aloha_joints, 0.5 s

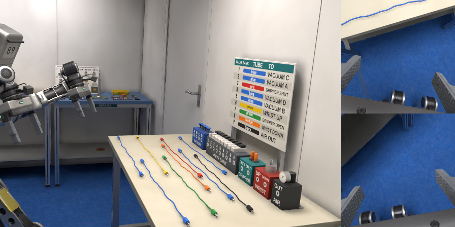R joints 146 57 -112 121 -73 86 -119, 394 -221 203, 42 0 -91, -1 -100 0, 110. L joints 120 58 -82 121 -81 100 -116, 394 220 201, 41 0 -91, 0 -100 0, 110. Torso joints 241. Base. Camera 1080 -1204 521, -21 96 -19, 97 22 6
[2.097, 1.015, -1.424, 2.107, -1.407, 1.743, -2.032, 1.00, 2.552, 0.989, -1.953, 2.110, -1.282, 1.497, -2.084, 1.00, 0.241, 0.000, 0.000, 0.000]

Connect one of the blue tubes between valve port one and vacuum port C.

[2.096, 1.014, -1.425, 2.105, -1.408, 1.742, -2.033, 1.00, 2.549, 0.983, -1.952, 2.105, -1.281, 1.496, -2.084, 1.00, 0.241, 0.107, 0.000, 0.000]
